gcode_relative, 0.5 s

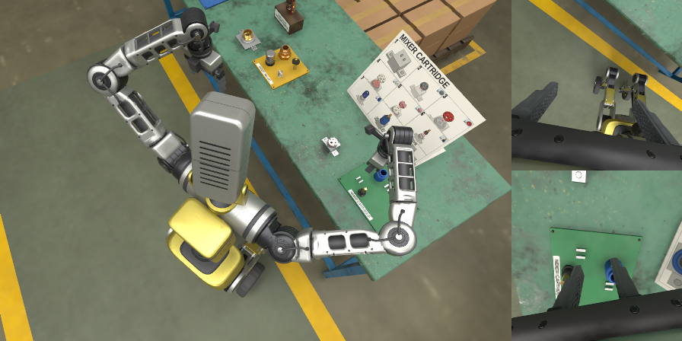R 478 -303 91, 0 0 -100, 100 -5 0, 41. L 295 275 288, 0 0 -100, 0 -100 0, 110. Base. Camera -89 -230 1048, 28 23 -93, 62 -78 -1

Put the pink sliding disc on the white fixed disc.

T1 G91 G1 X-10.6 Y-65.8 Z-0.6 A-0.1 B-0.3 C7.4 S40.6
